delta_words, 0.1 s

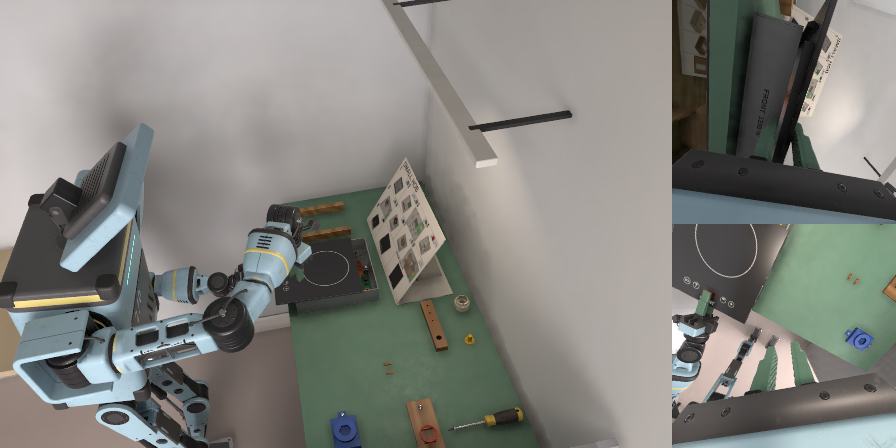R -199 1145 1024, 2 100 0, 79 -1 -62, 20. L -286 1384 1237, 99 3 17, 3 -100 3, 22. Base. Camera 1454, -5 68 73, 100 8 0

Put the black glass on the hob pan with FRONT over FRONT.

R up 1 tipaway 0 L left 26 up 1 near 4 tipaway 0 B500500500
